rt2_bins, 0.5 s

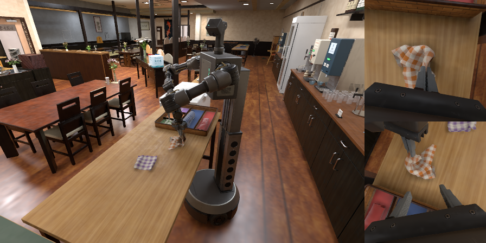R 347 -138 160, 0 50 -87, 100 0 0, 71. L 318 24 95, -16 -18 -97, -76 65 0, 2. Base. Camera 533 1261 841, -16 -88 -45, -98 18 0

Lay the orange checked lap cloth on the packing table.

0 128 128 128 128 128 128 91 115 119 106 128 128 128 254 128 128 128
